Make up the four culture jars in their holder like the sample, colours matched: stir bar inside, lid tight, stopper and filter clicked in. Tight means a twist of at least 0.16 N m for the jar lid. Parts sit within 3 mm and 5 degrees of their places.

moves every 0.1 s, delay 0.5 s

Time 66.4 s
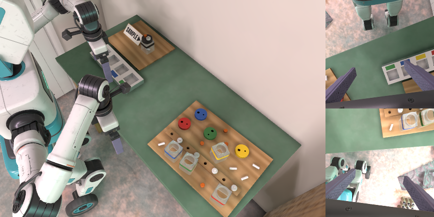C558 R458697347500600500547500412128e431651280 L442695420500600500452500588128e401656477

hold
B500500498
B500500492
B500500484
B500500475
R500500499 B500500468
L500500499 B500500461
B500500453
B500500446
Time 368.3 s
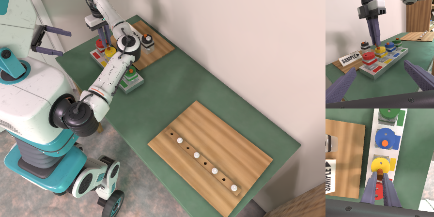C558 R432720484500600499423499436015e468665420 L383721485597521490490500400128e265682443

R500503502
R500503500
R500503499
R500502499
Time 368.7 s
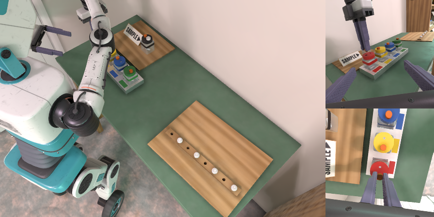C558 R421721496500600499423499436015e444663426 L383721485597521490490500400128e265682443

R500502499
R501503500
R501503500
hold
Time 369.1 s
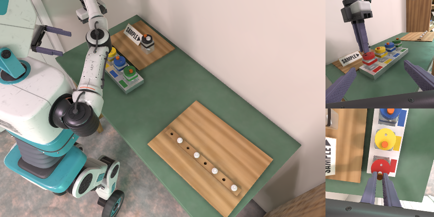C558 R421722497500600500423500436015e444664426 L383721485597521490490500400128e265682443

hold
hold
hold
R501500499
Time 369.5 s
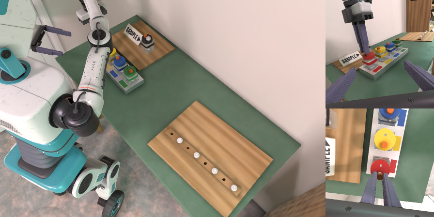C558 R421723497500600500423500436015e445664426 L383721485597521490490500400128e265682443

R501501499
hold
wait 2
R500501500
R500502500
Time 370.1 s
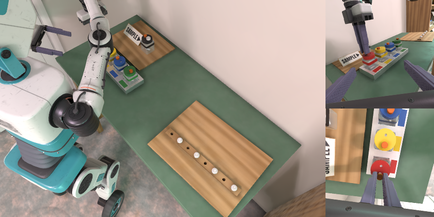C558 R421723496500600500423500436015e445665426 L383721485597521490490500400128e265682443

R500502500
R500501500
R500501500
R500501500
R500501500
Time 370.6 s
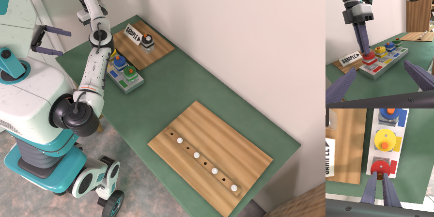C558 R421724496500600500423500436015e446665426 L383721485597521490490500400128e265682443

hold
hold
hold
R500501500
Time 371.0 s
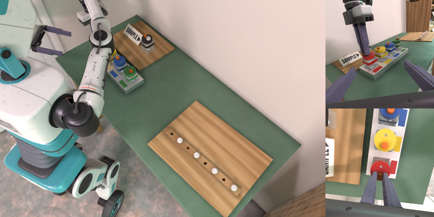C558 R421724496500600500423500436015e446665426 L383721485597521490490500400128e265682443

R500502500
R500503500
R500503500
R501504500
R501505500
R501505499
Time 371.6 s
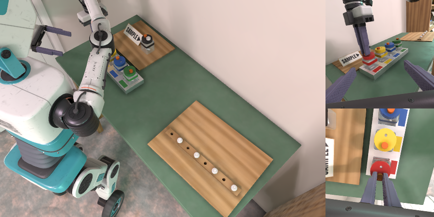C558 R421725496500600500423500436015e446666426 L383721485597521490490500400128e265682443

R501506499
hold
hold
R501504499
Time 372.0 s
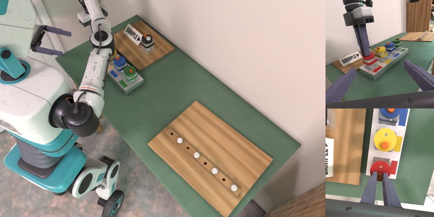C558 R421726496500600500423500436015e446666426 L383721485597521490490500400128e265682443

R501503499
R501501499
R501499499
R500498499
R500497499
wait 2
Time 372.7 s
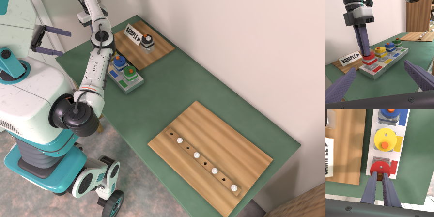C558 R421726496500600500423500436015e447666426 L383721485597521490490500400128e265682443

hold
hold
R499501499
R499502499
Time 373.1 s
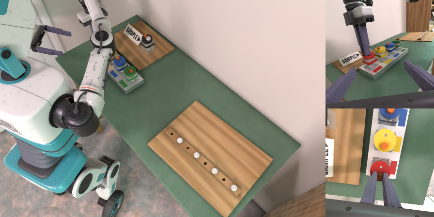C558 R421725496500600500423500436015e447666426 L383721485597521490490500400128e265682443

R499503500500500500514
R499502500500500500511
hold
R500500500
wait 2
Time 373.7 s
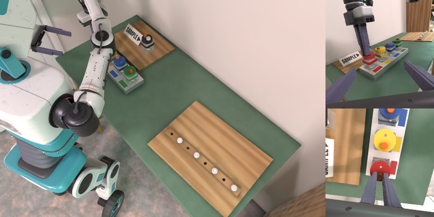C558 R421725496500600500423500436015e447666426 L383721485597521490490500400128e265682443

hold
hold
hold
R501493500
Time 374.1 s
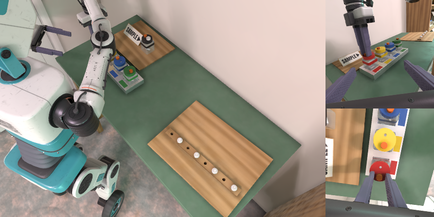C558 R421726496500600500423500436029e447666426 L383721485597521490490500400128e265682443

R502486499
R505485496
R509490492
R516495485
R523499477499500500504
R528500469
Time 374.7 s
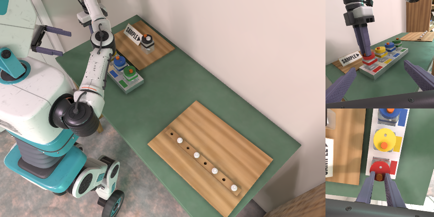C558 R421725496500600500423500436026e447665426 L383721485597521490490500400128e265682443

R530499463
R531499461
R532499462499501501503
R533499462
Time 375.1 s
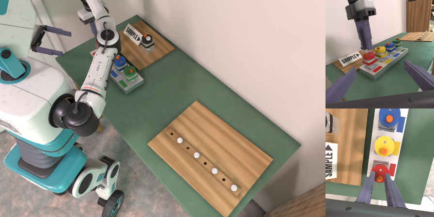C558 R425720492500600501423501436026e455663424 L383721485597521490490500400128e265682443

R533500460499500500500
R534499458
R534498457
R534499458
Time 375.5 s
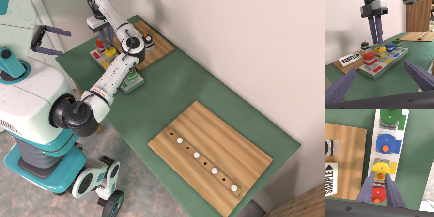C558 R438719478500600501423501436026e478665415 L383721485597521490490500400128e265682443

R534500459
R533503460
R532506460499500500503
R531506459
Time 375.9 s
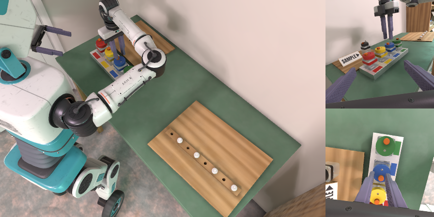C558 R453719461500600501423501436029e496667400 L383721485597521490490500400128e265682443

R530505458499500500504
R529505459
R529507460
R529509460
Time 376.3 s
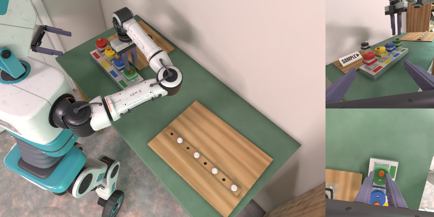C558 R467719443500600501423501436029e509669381 L383721485597521490490500400128e265682443

R528509459
R526509458499500500500
R526509458499500500505
R527509458
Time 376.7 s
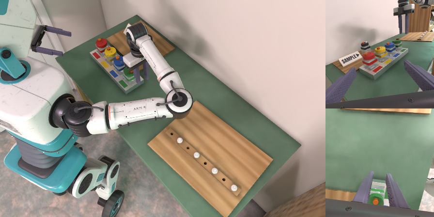C558 R481721425500600501423501436033e515671359 L383721485597521490490500400128e265682443

R528508458499500500503
R529507457
R529507457
R526509457
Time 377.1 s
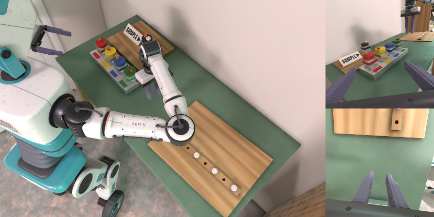C558 R493725407500600501423500436033e515672336 L383721485597521490490500400128e265682443

R523511459
R520511464e478497472
R517512471e482500478
R512515480
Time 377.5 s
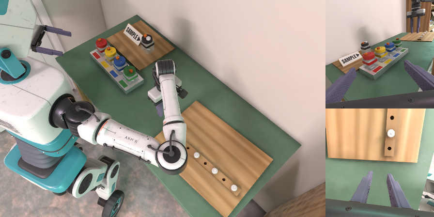C558 R505729388500600500423500436038e508671314 L383721485597521490490500400128e265682443

R507518488
R504516494500500499505
R502511498
R500507500500500500500
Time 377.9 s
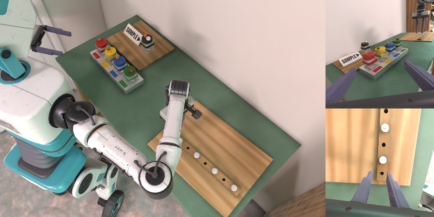C558 R517734369499600500423500436036e495668296 L383721485597521490490500400128e265682443

R500506500
R501505500500500500496
R501505500
R500505501
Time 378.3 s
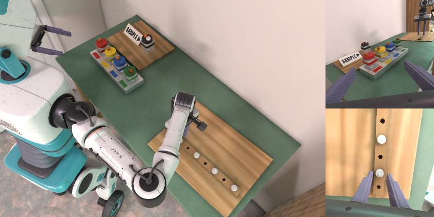C558 R520740365500600500423500436036e493667294 L383721485597521490490500400128e265682443

R500505501500500500507
R500503500
hold
hold
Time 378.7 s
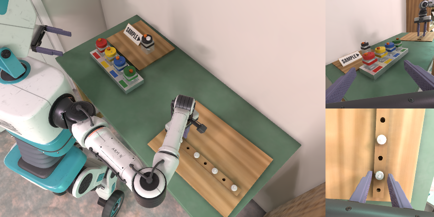C558 R520743364500600500423500436041e494667294 L383721485597521490490500400128e265682443

hold
hold
R501500500
R501501499500500500492
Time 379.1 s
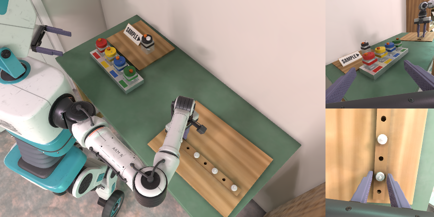C558 R520745365500600500423500436038e494667295 L383721485597521490490500400128e265682443

hold
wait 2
R500500500500500500492
hold
R500500500500500500492
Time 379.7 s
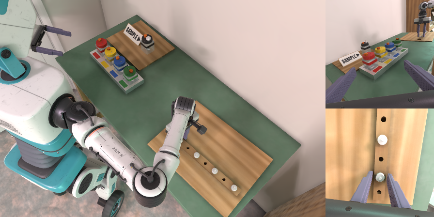C558 R520745364500600500423500436038e494667295 L383721485597521490490500400128e265682443

hold
hold
hold
R500492500500500500492
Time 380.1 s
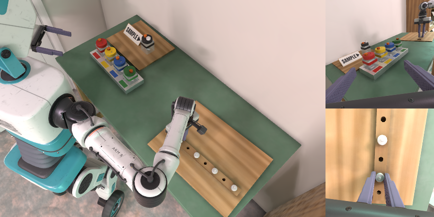C558 R520745364500600500423500436023e494667295 L383721485597521490490500400128e265682443

R499484501
R497479502
R495477506
R490481515
R485486524
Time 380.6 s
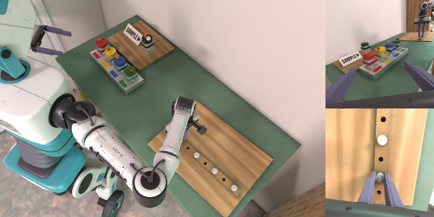C558 R520745364500600500423500436021e494667295 L383721485597521490490500400128e265682443

R479489533
R476489540
R474488542
R474488542
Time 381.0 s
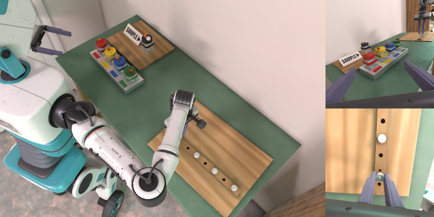C558 R519736366500600500423500436021e494667294 L383721485597521490490500400128e265682443

R475488543
R476488543e520503550
R475488543e517500552 Le500497501
R473488544
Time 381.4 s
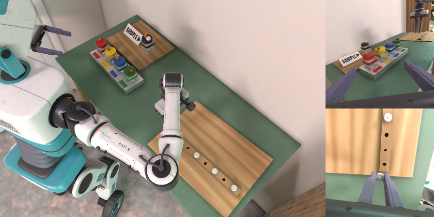C558 R509731381500600500423500436021e502669305 L383721485597521490490500400128e265682443

R473488543
R473489542
R472492541
R470494542
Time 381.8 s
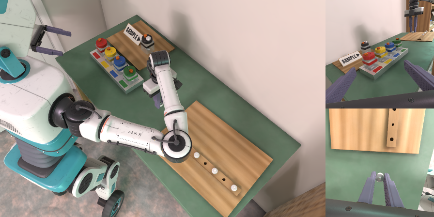C558 R498725400500600500423500436021e512671325 L383721485597521490490500400128e265682443

R468495541
R468495540e488495549
R468497538e485492545
R468500536e483486540
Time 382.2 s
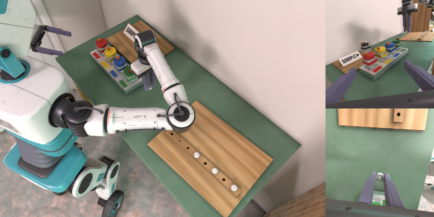C558 R486720419500600499423500436021e516671349 L383721485597521490490500400128e265681443

R474501530e484488532
R481501524e487494524
R489505514
R495509507
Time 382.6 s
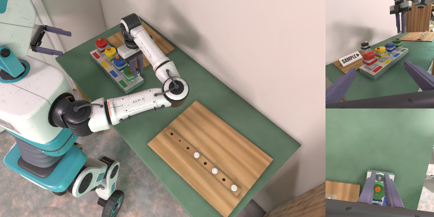C558 R472718436500600499423500436021e512670373 L383721485597521490490500400128e265681443

R498507502
R500504500
R501503499
R501503500
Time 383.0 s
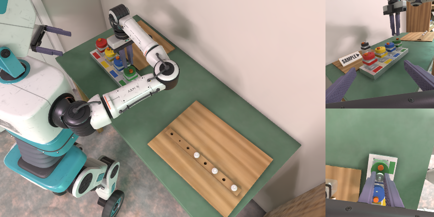C558 R461718448500600500423500436021e505665388 L383721485597521490490500400128e265681443

R500503500
hold
R500502499
R500502499
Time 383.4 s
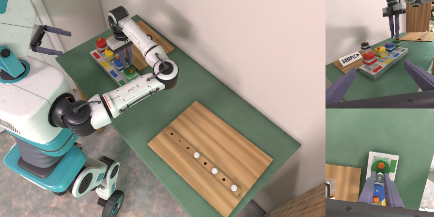C558 R461721449500600500423500436021e504666389 L383721485597521490490500400128e265681443

hold
hold
hold
hold
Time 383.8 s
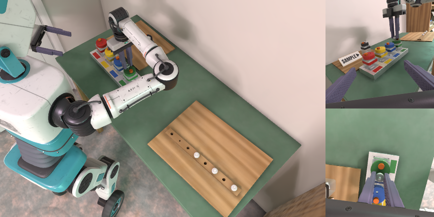C558 R461722449500600500423500436021e504667389 L383721485597521490490500400128e265681443

R501501500
hold
R501502500
hold
R500502500
hold
R501501499
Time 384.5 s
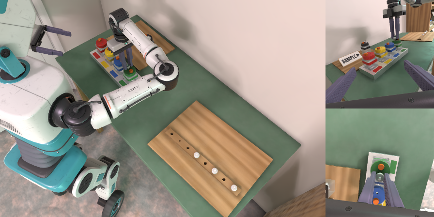C558 R461723449500600500423500436021e505667389 L383721485597521490490500400128e265681443

R501501500
hold
hold
hold
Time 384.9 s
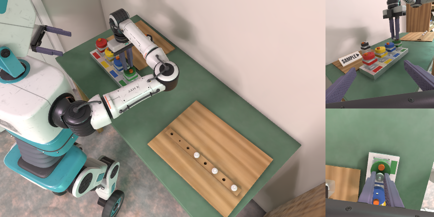C558 R461724449500600500423500436021e505668389 L383721485597521490490500400128e265681443

hold
hold
R499501500
hold
hold
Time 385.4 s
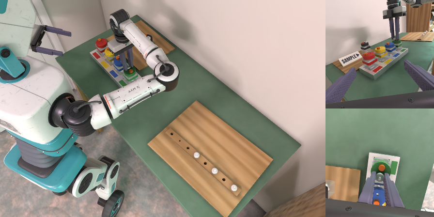C558 R461724449500600500423500436021e505668389 L383721485597521490490500400128e265681443

hold
hold
R499501500
hold
R500502500
R500502500
R500502500
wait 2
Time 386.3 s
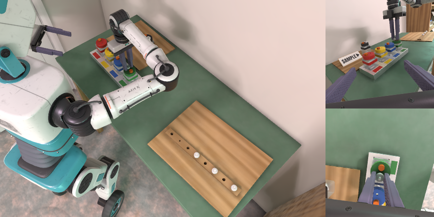C558 R461724449500600500423500436021e505668389 L383721485597521490490500400128e265681443

hold
R500501500
R500502500
R500503500
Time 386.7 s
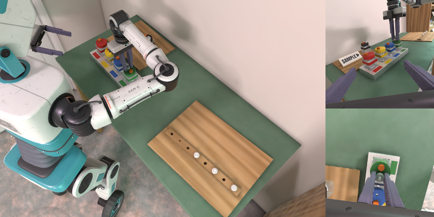C558 R461725449500600500423500436021e505668389 L383721485597521490490500400128e265681443

R500503499
R500503499
R500504499
R500505499
R500506499
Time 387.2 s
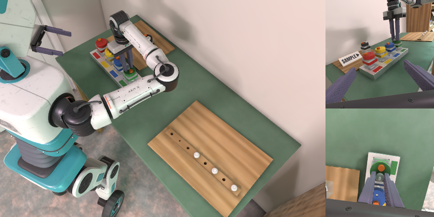C558 R461726449500600500423500436021e505669389 L383721485597521490490500400128e265681443

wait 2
R500505499
R500503500
R501502500
R501500500
R500499500
R500498500
hold
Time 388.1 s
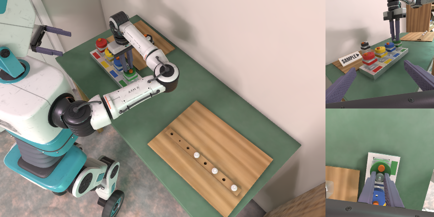C558 R461726449500600501423500436021e505669388 L383721485597521490490500400128e265681443

hold
hold
R500500500
R500501500
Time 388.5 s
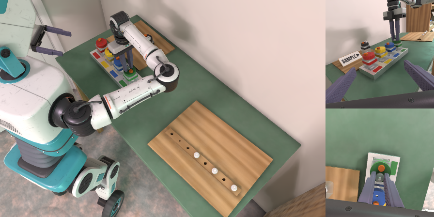C558 R461726449500600500423500436021e505669388 L383721485597521490490500400128e265681443

hold
R500501500500500500514
R500500500500500500510
hold
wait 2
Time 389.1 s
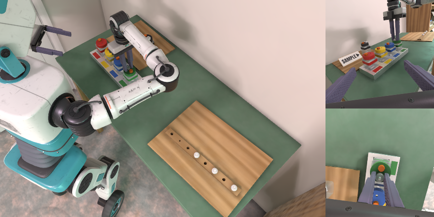C558 R461726449500600500423500436021e505669389 L383721485597521490490500400128e265681443

hold
hold
hold
R500493500
R500486500
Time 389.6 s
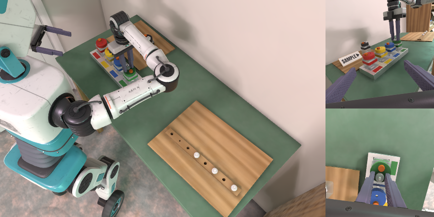C558 R461726449500600500423500436031e505669388 L383721485597521490490500400128e265681443

R501483499
R504485495
R509492488
R513499480
R520503473
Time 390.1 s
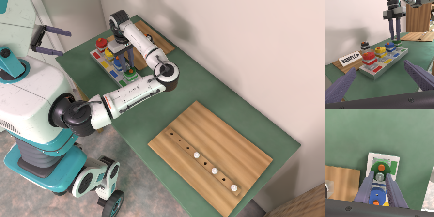C558 R461724449500600500423500436031e505668389 L383721485597521490490500400128e265681443

R525505468
R528507463
R529507460499500500505
R529505459
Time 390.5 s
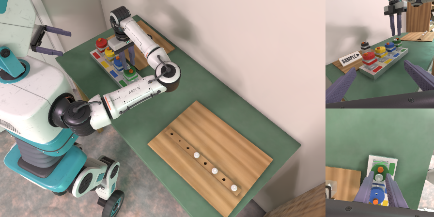C558 R464719445500600500423500436031e506666386 L383721485597521490490500400128e265681443

R530503459
R531504460
R531506460
R530508459
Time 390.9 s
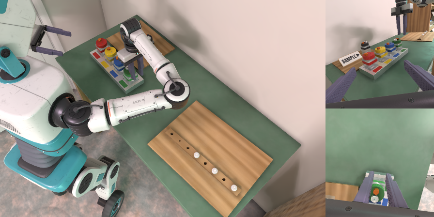C558 R476722428500600501423500436031e514669365 L383721485597521490490500400128e265681443

R529508458
R529507458
R530507458
R531506459
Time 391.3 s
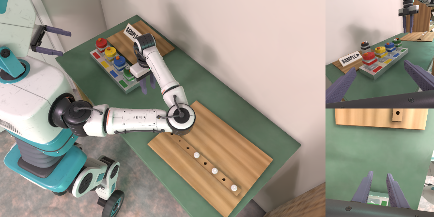C558 R490724411500600500423500436036e516670341 L383721485597521490490500400128e265681443

R531505460e480502461
R531505460e479502464
R531505459e478501468
R530505459e479500472
